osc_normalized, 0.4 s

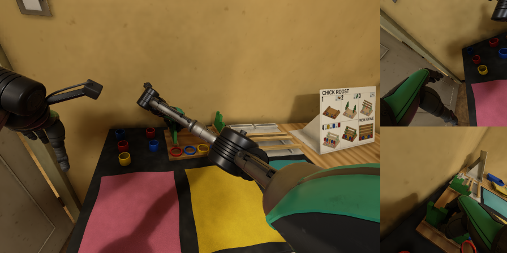R 652 -409 874, 24 -14 -96, -26 -96 8, 7, tips 15 31 124, 21 54 125, 4 52 125, -12 49 121, -27 50 109. L 538 -14 1006, 0 0 -100, -100 0 0, 96, tips 15 12 123, 21 -106 124, 4 -106 125, -13 -107 122, -28 -104 102. Base. Head -38 28. Camera 134 -56 1301, 62 -54 -56, -61 -79 9

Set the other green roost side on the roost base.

[0.008, -0.006, 0.015, 0.000, 0.000, 0.000, 1.00, 0.000, 0.000, 0.000, 0.000, 0.000, 0.000, 0.000, 0.000, 0.000, 0.000, 0.000, 0.000, 0.000, 0.000, 0.000, 0.000, 0.000, 0.000, 0.000, 0.000, 0.000, -1.00, 0.000, 0.000, 0.000, 0.000, 0.000, 0.000, 0.000, 0.000, 0.000, 0.000, 0.000, 0.000, 0.000, 0.000, 0.000, 0.000, 0.000, 0.000, 0.000, 0.000]
